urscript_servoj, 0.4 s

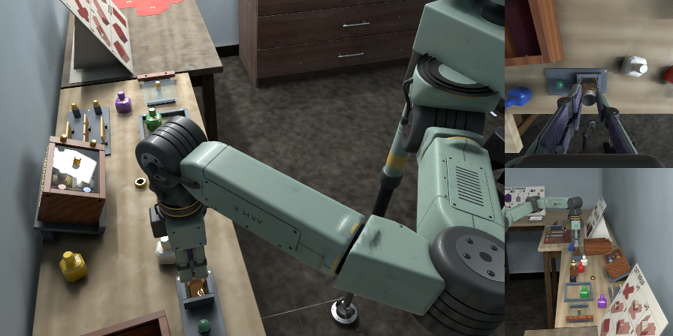R joints -47 98 81 110 80 96 133, 682 -67 105, 0 0 -100, -29 -96 0, 23. Torso joints 618. Camera 804 322 699, -38 -62 -69, -85 52 0
servoj([-0.8262, 1.7037, 1.4141, 1.9234, 1.3942, 1.6716, 2.3241])
rq_move(206)
set_torso([0.618])

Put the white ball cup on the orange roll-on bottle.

servoj([-0.8262, 1.6938, 1.4280, 1.9242, 1.4064, 1.6628, 2.3264])
rq_move(225)
